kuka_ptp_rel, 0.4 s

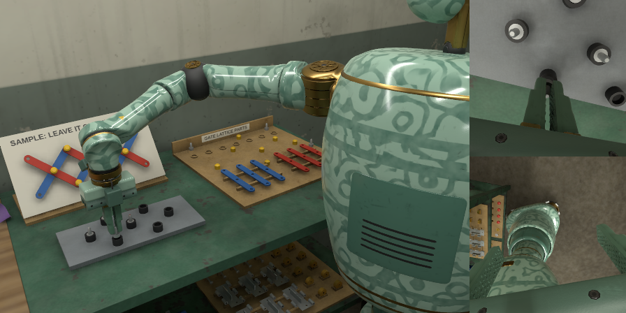R joints 137 51 -95 123 -97 122 -148, 344 -201 332, 0 0 -100, 0 -100 0, 110. L joints 106 95 95 84 -64 -91 -84, -266 585 59, 0 0 -100, 93 -38 0, 7. Torso joints 317. Base. Camera -804 -140 628, 74 53 -42, 57 -82 -3

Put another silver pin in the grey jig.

L: PTP_REL {A1 0.21, A2 -0.09, A3 0.10, A4 0.10, A5 -0.17, A6 0.40, A7 -0.17}
L: GRIP(5.8)
